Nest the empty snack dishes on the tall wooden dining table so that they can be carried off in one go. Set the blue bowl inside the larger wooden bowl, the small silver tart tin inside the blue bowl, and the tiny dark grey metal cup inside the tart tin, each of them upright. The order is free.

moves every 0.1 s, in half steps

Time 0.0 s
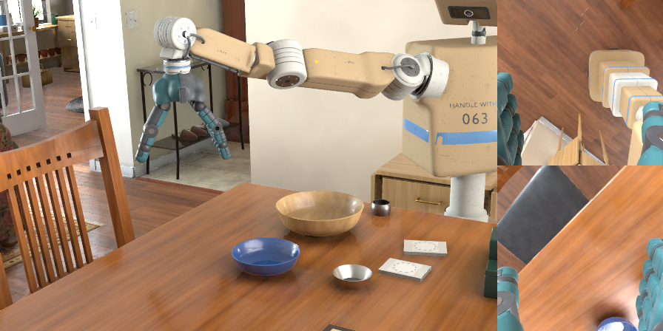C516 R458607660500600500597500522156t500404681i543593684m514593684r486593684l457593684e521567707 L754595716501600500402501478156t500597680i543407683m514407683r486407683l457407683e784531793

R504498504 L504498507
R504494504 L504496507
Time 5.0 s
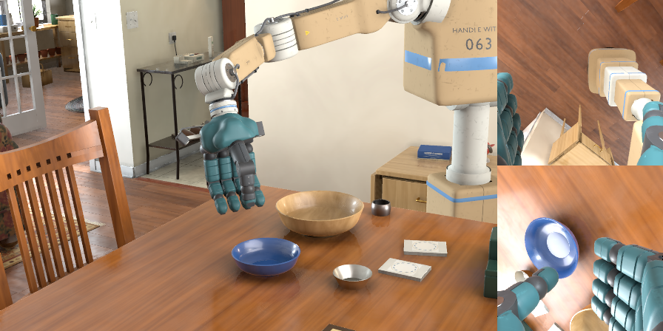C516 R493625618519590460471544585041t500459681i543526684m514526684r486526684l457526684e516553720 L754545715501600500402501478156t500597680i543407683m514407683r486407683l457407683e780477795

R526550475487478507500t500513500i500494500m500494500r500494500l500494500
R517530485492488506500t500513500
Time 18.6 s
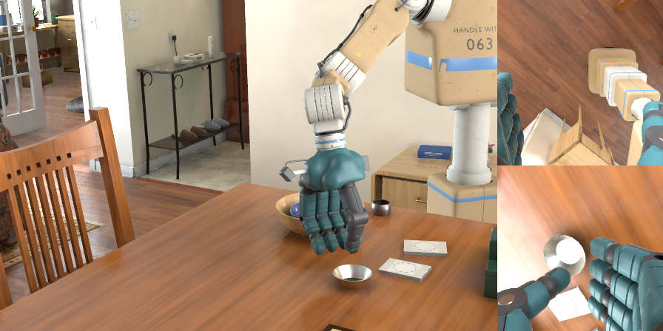C516 R542635584511597477459526588024t500474680i543523684m514523684r486523684l457523684e550572681 L754545716501600500402501478156t500597680i543407683m514407683r486407683l457407683e780477795

R494542492
R500538492
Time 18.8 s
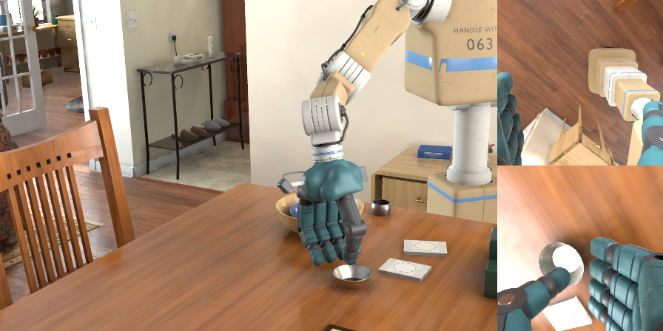C516 R541641582512597477459526588024t500474680i543523684m514523684r486523684l457523684e553572679 L754545715501600500402501478156t500597680i543407683m514407683r486407683l457407683e780477795

R506528494
R506520500
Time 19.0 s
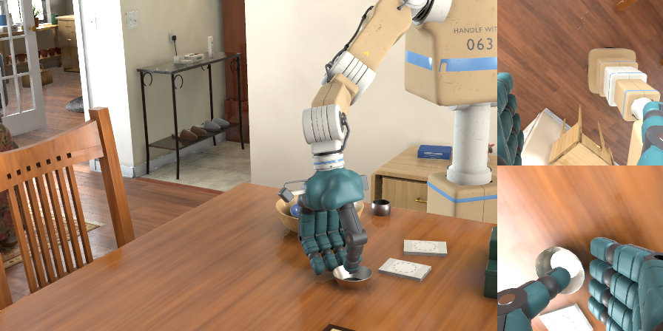C516 R541644581512597477459526588024t500474680i543523684m514523684r486523684l457523684e555571677 L754545715501600500402501478156t500597680i543407683m514407683r486407683l457407683e780477795

R503506503
hold
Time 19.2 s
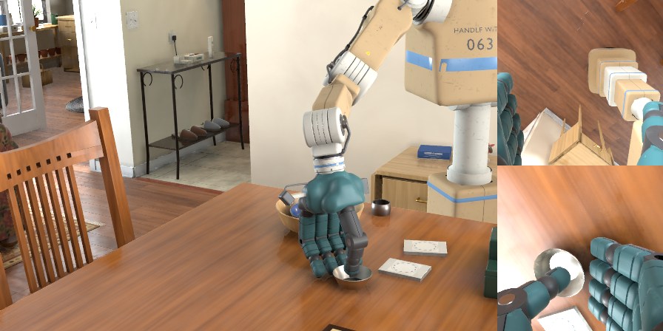C516 R541645581512597477459526588024t500474680i543523684m514523684r486523684l457523684e556571677 L754545715501600500402501478156t500597680i543407683m514407683r486407683l457407683e780477795

hold
hold
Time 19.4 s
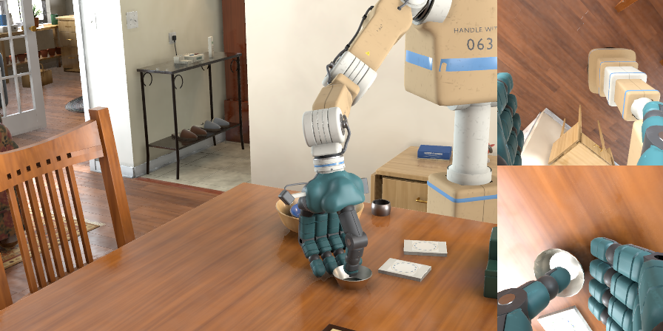C516 R541645581511597476459526588024t500474680i543523684m514523684r486523684l457523684e556571677 L754545716501600500402501478156t500597680i543407683m514407683r486407683l457407683e780477795

Rt500502500i500497500m500497500r500497500l500497500
R504496504t500505500i500495500m500495500r500495500l500495500
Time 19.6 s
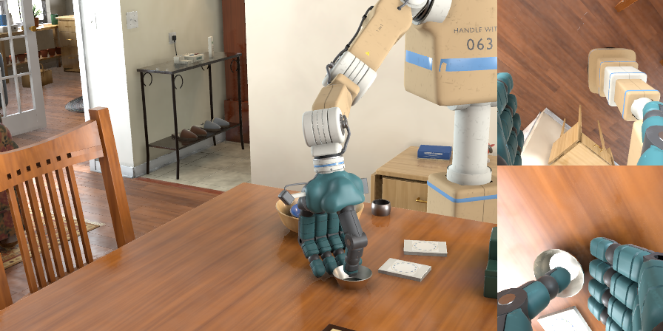C516 R541645581511597476459526588022t500474680i543522684m514522684r486522684l457522684e556571677 L754545716501600500402501478156t500597680i543407683m514407683r486407683l457407683e780477795

R504496504i500495500m500495500r500495500l500495500
Rt500505500i500495500m500495500r500495500l500495500
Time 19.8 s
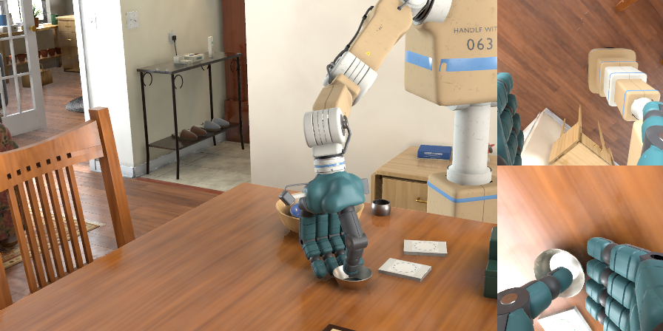C516 R541645581511597476459526588016t500477680i543519684m514519684r486519684l457519684e556572677 L754545715501600500402501478156t500597680i543407683m514407683r486407683l457407683e780477795

Rt500505500i500495500m500495500r500495500l500495500
Rt500505500i500495500m500495500r500495500l500495500
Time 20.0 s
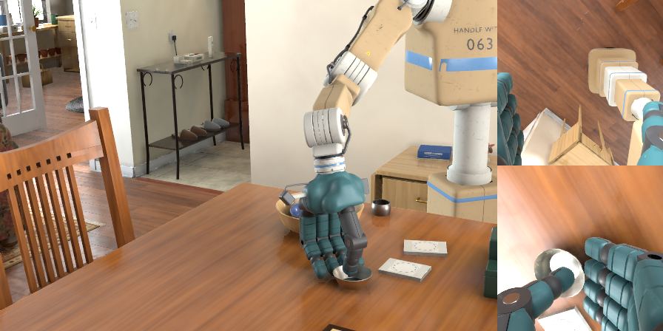C516 R541645581511597476459526588010t500479680i543516684m514516684r486516684l457516684e556572677 L754545716501600500402501478156t500597680i543407683m514407683r486407683l457407683e780477795

Rt500505500i500495500m500495500r500495500l500495500
Rt500505500i500495500m500495500r500495500l500495500
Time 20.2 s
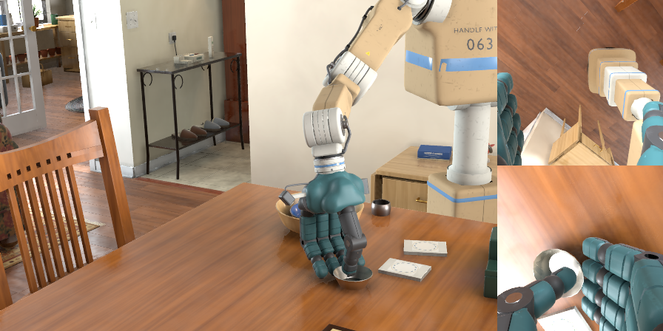C516 R541645581511597476459526588006t500481680i543514684m514514684r486514684l457514684e556572677 L754545716501600500402501478156t500597680i543407683m514407683r486407683l457407683e780477795

Rt500505500i500495500m500495500r500495500l500495500
Rt500505500i500495500m500495500r500495500l500495500
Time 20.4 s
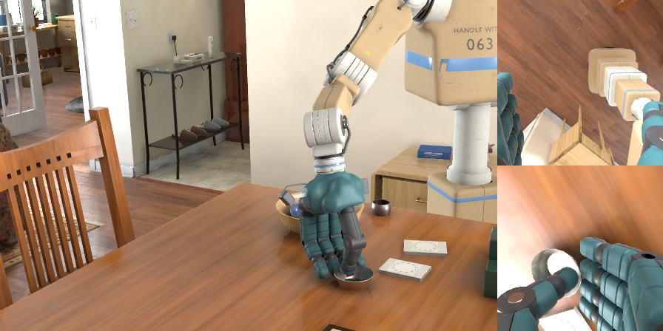C516 R541645581511597476459526588000t500484680i543510684m514510684r486510684l457510684e556572677 L754545716501600500402501478156t500597680i543407683m514407683r486407683l457407683e780477795

Rt500505500
Rt500501499i500499499m500499499r500499499l500499499
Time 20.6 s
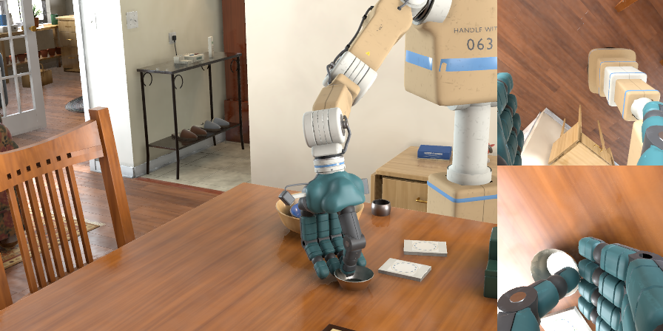C516 R541645581511597476459526588000t500485681i543509684m514509684r486509684l457509684e556572677 L754545716501600500402501478156t500597680i543407683m514407683r486407683l457407683e780477795

Rt500506498i500498499m500498499r500498499l500498499
Rt500510495i500496498m500496498r500496498l500496498
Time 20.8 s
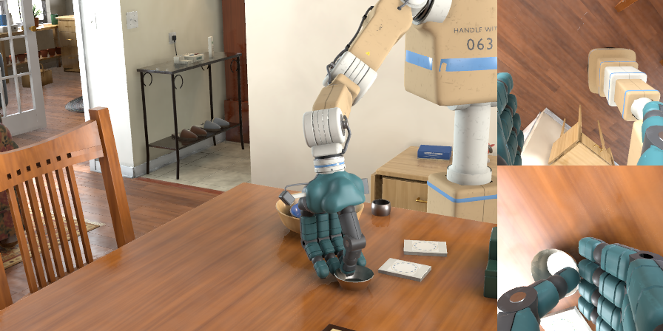C516 R541645581511597476459526588000t500486680i543509683m514509683r486509683l457509683e556572677 L754545716501600500402501478156t500597680i543407683m514407683r486407683l457407683e780477795

Rt500511495i500495498l500495498
R503490506t500511495i500495498m500495498r500495498l500495498
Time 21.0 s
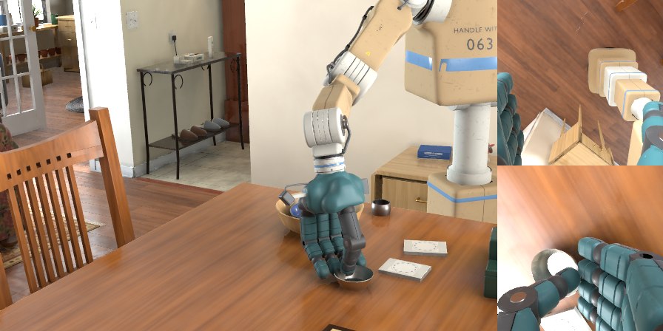C516 R541645581511597476459526588000t500487680i543508683m514508683r486508683l457508683e556572677 L754545716501600500402501478156t500597680i543407683m514407683r486407683l457407683e780477795

R502472507499498501500
R502448510500496503500m500495498r500495498
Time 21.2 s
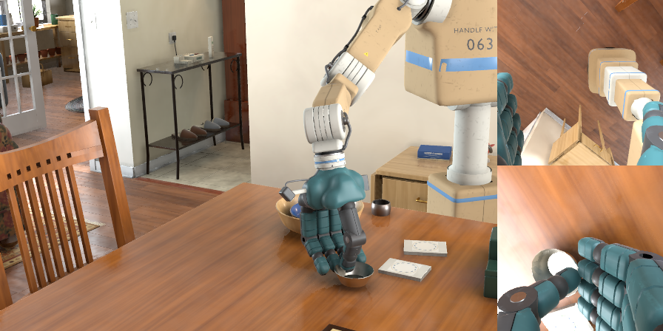C516 R541642581511597476458526587000t500487680i543508683m514508683r486508683l457508683e555572678 L754545715501600500402501478156t500597680i543407683m514407683r486407683l457407683e780477795

R502424518502492504500
R501410528503486506500
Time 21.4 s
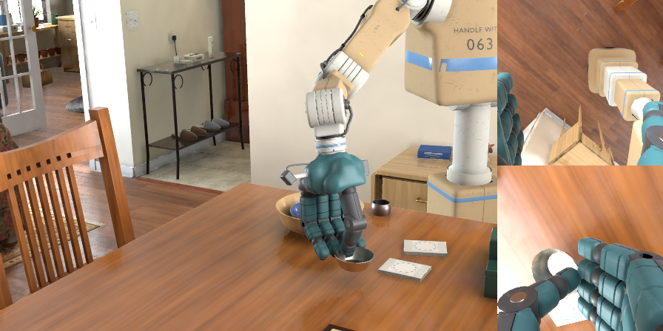C516 R541634583509597477455525586000t500487680i543508683m514508683r486508683l457508683e552572680 L754545715501600500402501478156t500597680i543407683m514407683r486407683l457407683e780477795

R498414551504480507500
R495426572507476507500
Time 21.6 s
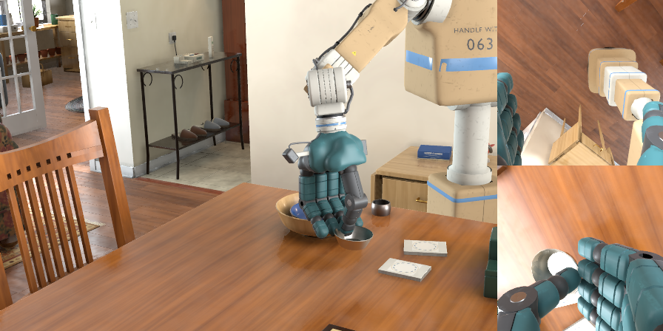C516 R541625589508598479447521582000t500487680i543508683m514508683r486508683l457508683e547571683 L754545715501600500402501478156t500597680i543407683m514407683r486407683l457407683e780477795

R489452587509474508500
R487472592510474507500
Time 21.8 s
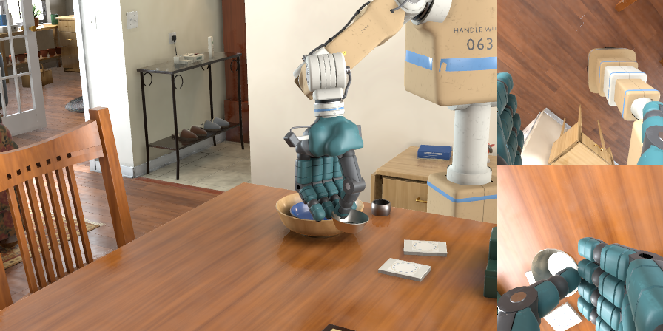C516 R540621598506598483439517577000t500487680i543508683m514508683r486508683l457508683e540571690 L754545716501600500402501478156t500597680i543407683m514407683r486407683l457407683e780477795

R483488599510472507500
R480492602510472507500
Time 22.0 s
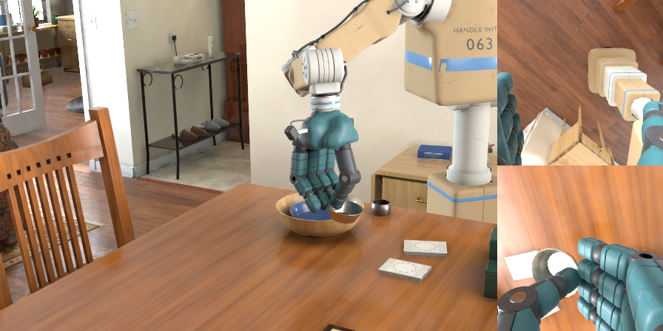C516 R538620609504599486431513571000t500487680i543508683m514508683r486508683l457508683e533570697 L754545716501600500402501478156t500597680i543407683m514407683r486407683l457407683e780477795

R480494608513472507500
R480496608513472507500
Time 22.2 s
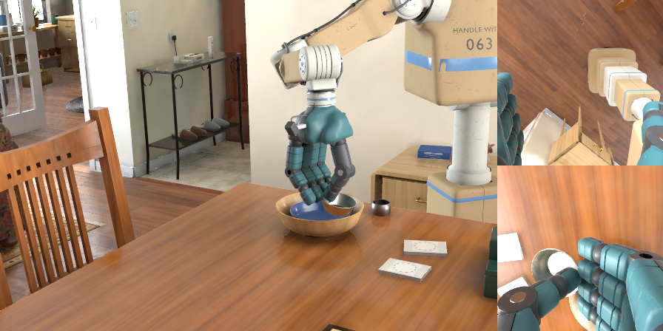C516 R535620620502600491423507564000t500487680i543508683m514508683r486508683l457508683e526567706 L754545716501600500402501478156t500597680i543407683m514407683r486407683l457407683e780477795

R481500607511474505500
R483504602511476505500
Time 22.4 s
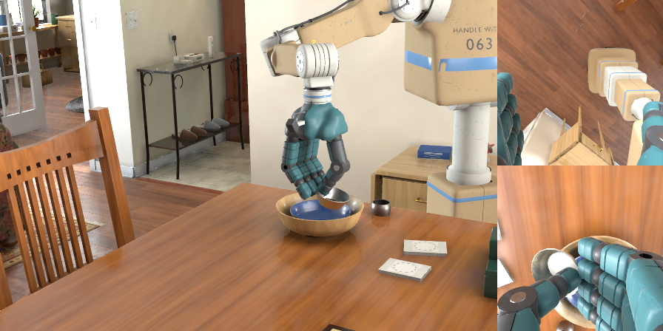C516 R533621631500600494418503557000t500487680i543508683m514508683r486508683l457508683e520561715 L754545716500600500402501478156t500597680i543407683m514407683r486407683l457407683e780477795

R485514594511478505500
R488526582511482503500
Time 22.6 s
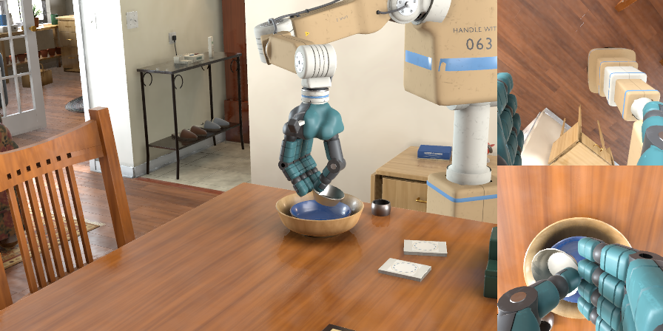C516 R532623641498600498413499550000t500487680i543508683m514508683r486508683l457508683e516554722 L754545716501600500402501478156t500597680i543407683m514407683r486407683l457407683e780476795

R494532558507488501500
R498530531504492501500
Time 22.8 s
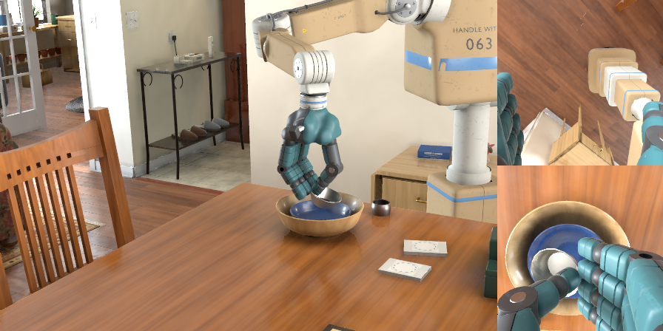C516 R531627646497600500411498546000t500487680i543508683m514508683r486508683l457508683e514551726 L754545716501600500402501478156t500597680i543407683m514407683r486407683l457407683e780476795

R500516514
R500502506503500500500
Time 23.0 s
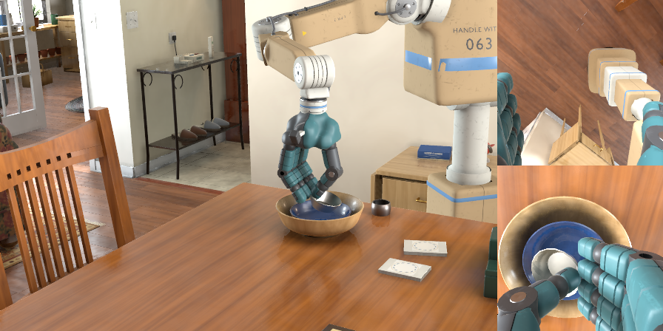C516 R531629646497600501411497545000t500487680i543508683m514508683r486508683l457508683e514553726 L754545716501600500402501478156t500597680i543407683m514407683r486407683l457407683e779476795

hold
hold
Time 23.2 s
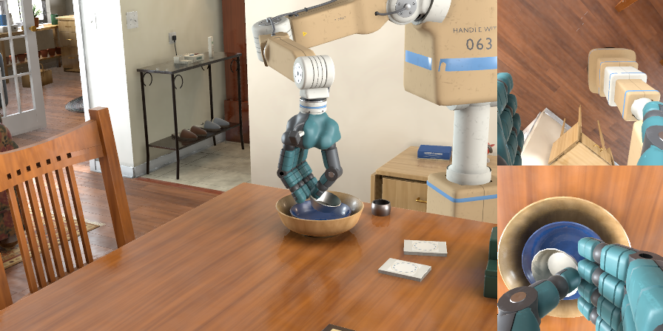C516 R531629646497600501411497546000t500487680i543508683m514508683r486508683l457508683e514554726 L754545716501600500402501478156t500597680i543407683m514407683r486407683l457407683e780476795

R500514506499500499500
R499530507496500499500
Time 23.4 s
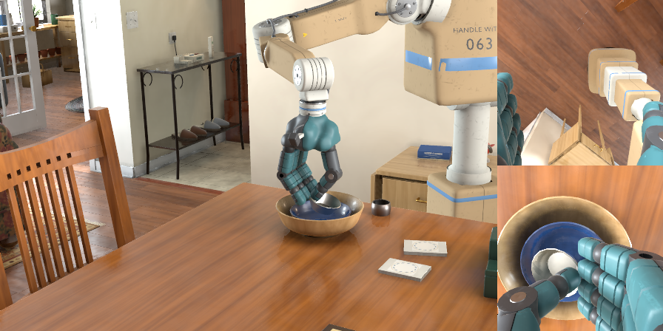C516 R531631647498600501411498546000t500487680i543508683m514508683r486508683l457508683e514555726 L754545716501600500402501478156t500597680i543407683m514407683r486407683l457407683e780476795

R500534508496500499500
R502526507
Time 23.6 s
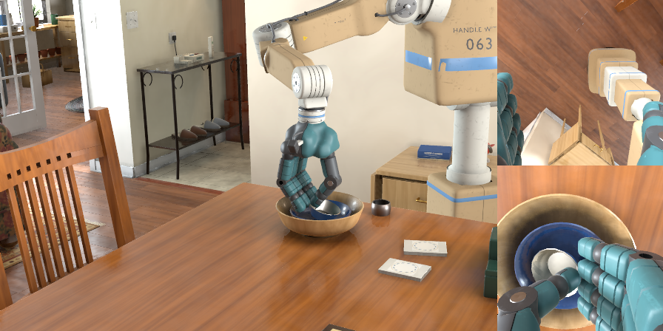C516 R531635647498600499411499546000t500487680i543508683m514508683r486508683l457508683e515557728 L754545716501600500402501478156t500597680i543407683m514407683r486407683l457407683e780476795

R503518506499500499500
R503510503
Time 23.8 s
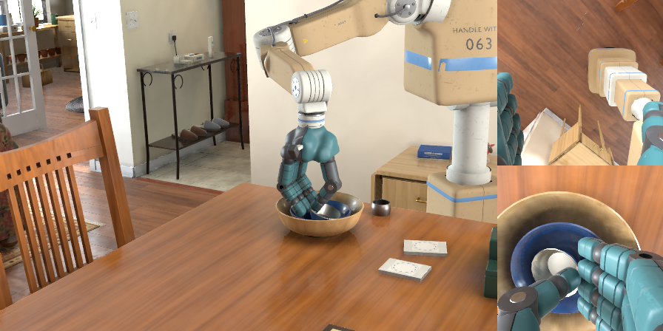C516 R531637647499600499411499545000t500487680i543508683m514508683r486508683l457508683e515560728 L754545716501600500402501478156t500597680i543407683m514407683r486407683l457407683e780476795

hold
R502498504
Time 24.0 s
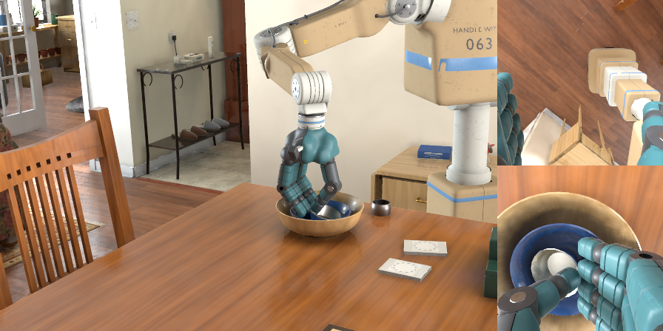C516 R531638647499600499411499546000t500487680i543508683m514508683r486508683l457508683e515560728 L754545716501600500402501478156t500597680i543407683m514407683r486407683l457407683e780476795

hold
hold
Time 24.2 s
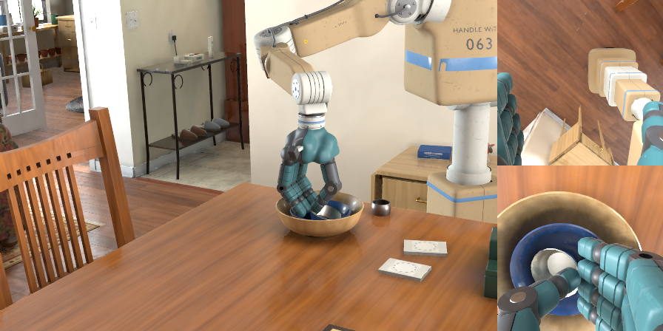C516 R531638647499600499411499546000t500487680i543508683m514508683r486508683l457508683e515560729 L754545716501600500402501478156t500597680i543407683m514407683r486407683l457407683e780476795

R503496503t500508497i500496499m500496499r500496499l500496499
R506494500t500503499i500499500m500499500r500499500l500499500
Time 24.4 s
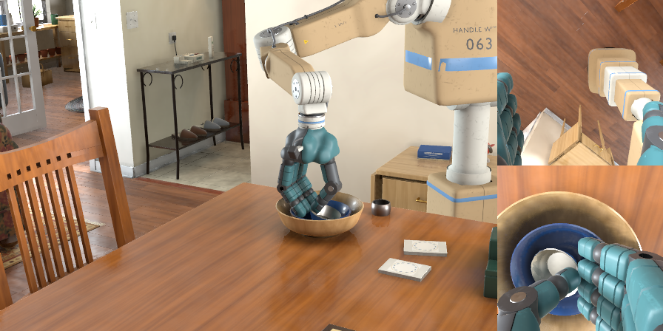C516 R531638647499600499411499546000t500487680i543508683m514508683r486508683l457508683e515560729 L754545716501600500402501478156t500597680i543407683m514407683r486407683l457407683e780476795

R508492500t500499500i500501500m500501500r500501500l500501500
R508488500t500499500i500501500m500501500r500501500l500501500
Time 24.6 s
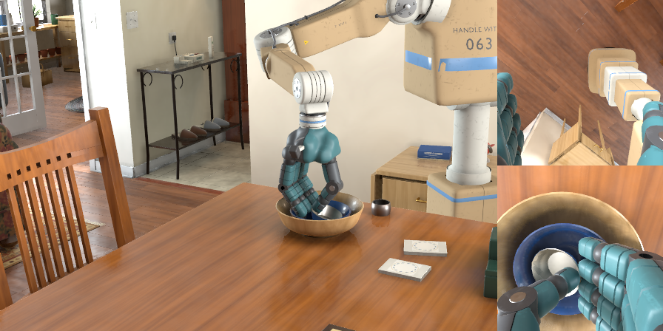C516 R532637647499600499411499546000t500486680i543509684m514509684r486509684l457509684e516561728 L754545716501600500402501478156t500597680i543407683m514407683r486407683l457407683e780476795

R503482503t500498500i500502500m500502500r500502500l500502500
R500476506t500498500i500503500m500503500r500503500l500503500
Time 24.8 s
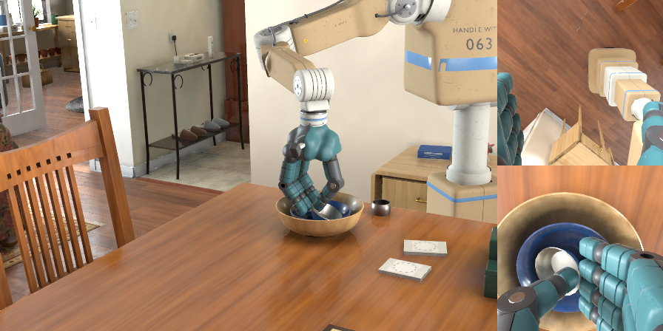C516 R532635647499600499411499546000t500485680i543510684m514510684r486510684l457510684e515560728 L754545716501600500402501478156t500597680i543407683m514407683r486407683l457407683e780476795

R495468509t500495499i500506499m500507499r500507499l500506499
R492458509t500495500r500506500l500505500
